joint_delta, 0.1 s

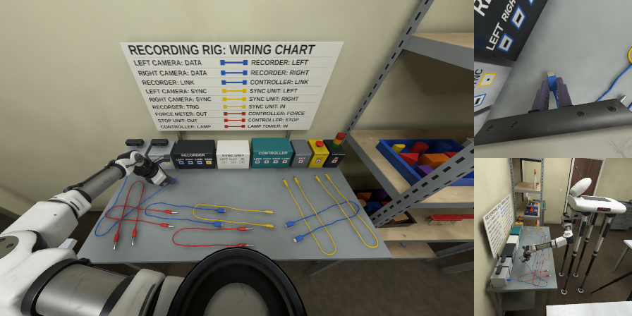R joints -86 95 110 90 -115 -55 55, 702 314 48, 28 -30 -91, -73 -68 0, 16. Torso joints 672. Base. Head 0 46. Camera 251 0 665, 70 0 -72, 0 -100 0

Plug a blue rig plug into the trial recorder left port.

R498541506541517549352484 T505 B500500500 E501500
